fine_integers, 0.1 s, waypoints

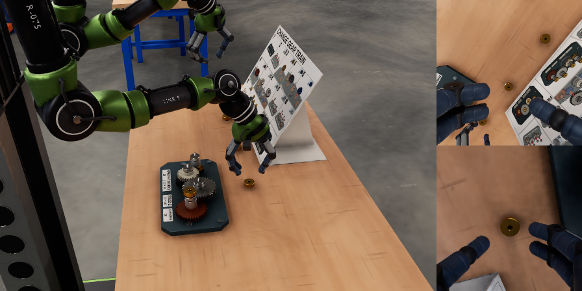R 488 -60 59, 0 0 -100, -98 19 0, 42, tips 0 -30 145, 12 29 146, -12 29 146. L 419 203 251, 0 0 -100, 85 52 0, 38, tips 0 28 130, 12 -27 130, -12 -27 131. Base. Camera 327 -951 698, 8 84 -53, 99 -10 -2
48798,-6048,5919,-20001,24177,-40,4240,0,-3027,14494,1152,2923,14631,-1151,2923,14625,41861,20260,25137,15394,27381,-14,3758,0,2787,12966,1151,-2671,13039,-1152,-2691,13080,0,0,0

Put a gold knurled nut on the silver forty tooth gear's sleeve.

48798,-6048,5519,-19995,24173,-47,4231,0,-3041,14493,1151,2939,14628,-1151,2781,14713,41888,20258,25075,15457,27372,24,3727,0,2756,12989,1151,-2586,13060,-1152,-2686,13061,-1,1,0
